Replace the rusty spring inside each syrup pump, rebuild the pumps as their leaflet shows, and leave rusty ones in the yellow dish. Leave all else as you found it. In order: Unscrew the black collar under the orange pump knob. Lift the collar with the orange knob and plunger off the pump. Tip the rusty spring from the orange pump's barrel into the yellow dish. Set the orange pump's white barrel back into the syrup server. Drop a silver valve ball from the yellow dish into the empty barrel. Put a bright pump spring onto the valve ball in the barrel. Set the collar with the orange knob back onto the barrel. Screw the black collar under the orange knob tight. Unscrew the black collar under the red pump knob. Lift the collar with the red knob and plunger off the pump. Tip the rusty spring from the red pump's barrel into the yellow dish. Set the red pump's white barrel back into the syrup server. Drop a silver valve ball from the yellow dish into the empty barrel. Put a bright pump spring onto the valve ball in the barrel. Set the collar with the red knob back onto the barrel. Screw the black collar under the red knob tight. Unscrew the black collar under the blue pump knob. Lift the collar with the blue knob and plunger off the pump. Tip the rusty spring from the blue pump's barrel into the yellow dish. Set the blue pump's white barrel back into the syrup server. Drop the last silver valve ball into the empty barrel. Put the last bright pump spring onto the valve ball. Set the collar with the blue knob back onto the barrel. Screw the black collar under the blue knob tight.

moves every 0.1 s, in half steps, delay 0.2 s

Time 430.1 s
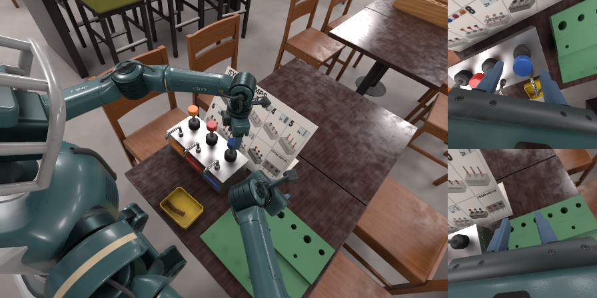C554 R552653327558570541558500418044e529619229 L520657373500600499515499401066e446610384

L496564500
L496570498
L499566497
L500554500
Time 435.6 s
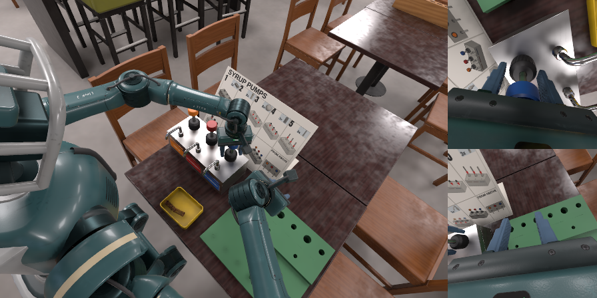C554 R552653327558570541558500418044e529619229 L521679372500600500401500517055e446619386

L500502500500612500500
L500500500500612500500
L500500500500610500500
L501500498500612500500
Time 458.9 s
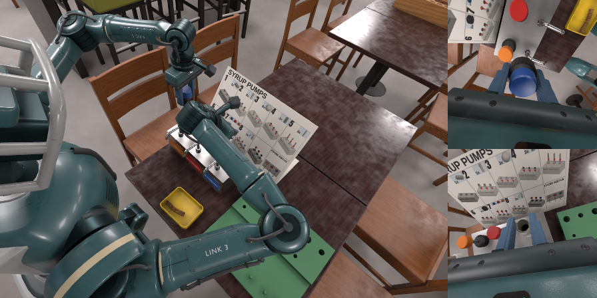C554 R514641369544574551568509427024e536611282 L480638398500600499441499419044e408596414

R403512440506450537500
R399512438502450541500
R398514435497450541500
R399520433494450544500
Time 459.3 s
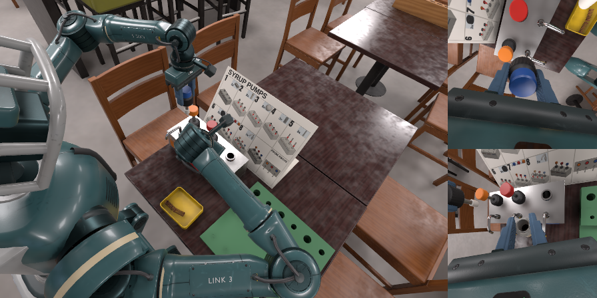C554 R494643356504578563583532454024e539618265 L480638398500600499441499419044e408596414

R410536439488454550500
R422556447483460556500
R442578464480472562500e488556467
R463596477476482562500
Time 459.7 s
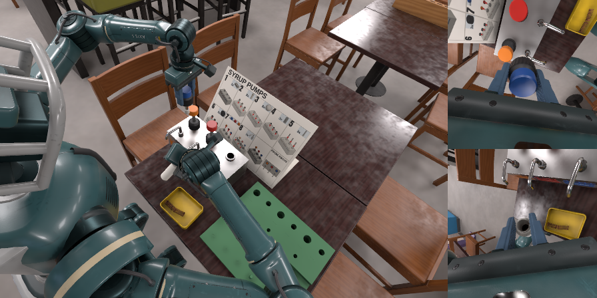C554 R473653342452574547575563479024e537627253 L480638398500600500441499419044e408596414

R481598488476492555500
R492592494478498547500
R497576496484500537500
R498558499486500527500
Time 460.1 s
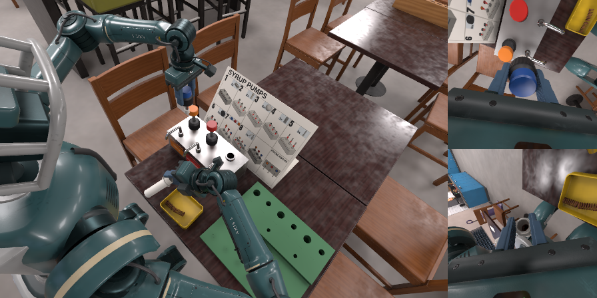C554 R470670340426558534551581472024e534640249 L480638398500600500441499419044e408596414

R498540499490500520500
R498526499494500512500
R500512500
hold
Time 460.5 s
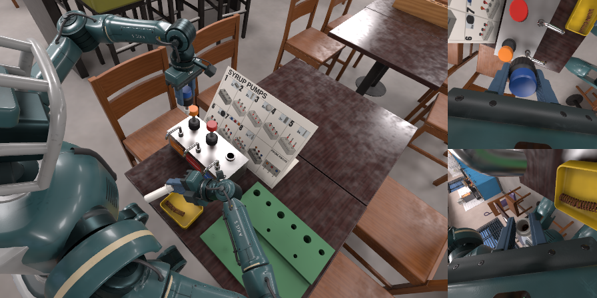C554 R470680340418548530537586466024e532647250 L480638398500600500441499419044e408596414

R500500500
hold
hold
R500508500498506504500
R500522500495512506500
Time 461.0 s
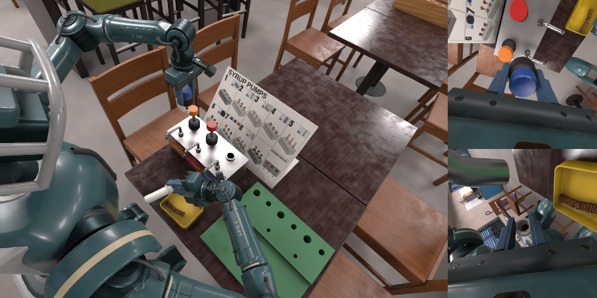C554 R470680340418548531537586465024e532647250 L480638398500600500441499419044e408596414

R502542501491524513500
R502560501488534519500
R503564499484542523500
R503558499476546526500
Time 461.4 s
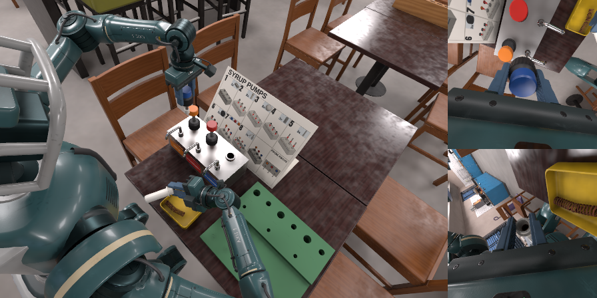C554 R470688340419542541523587455024e530650245 L480638398500600500441499419044e408596414

R500542500464542527500e493500483
R500528500458536526500e504486496
R503518499455532527500e506486501
R501512498455530527500
